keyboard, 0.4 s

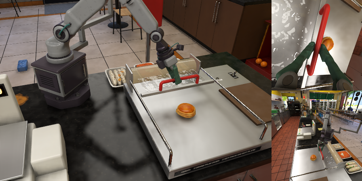R 176 531 833, 43 90 -10, 31 -25 -92, 12. Camera 707, 0 58 82, 100 0 0

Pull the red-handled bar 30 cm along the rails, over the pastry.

> d26 r1 s76 k3 x5
